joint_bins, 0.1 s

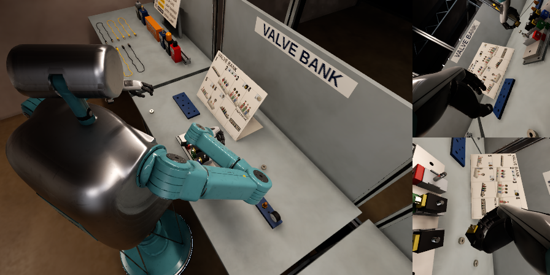R joints 47 43 -73 129 8 -99 50, 409 -211 128, 10 -44 -89, 98 22 0, 22, tips 15 29 124, 23 66 125, 7 66 125. L joints 6 48 -7 111 80 -42 -53, 480 259 173, 50 -19 -84, -45 78 -44, 35, tips 15 -22 124, 24 -71 125, 7 -72 126. Torso joints 410. Base. Camera -153 -455 977, 53 30 -79, 50 -87 0

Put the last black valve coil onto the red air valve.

134 125 123 131 131 132 122 20 128 128 128 128 128 128 128 128 128 128 128 128 128 128 128 129 92 128 128 128 128 128 128 128 128 128 127 128 128 128
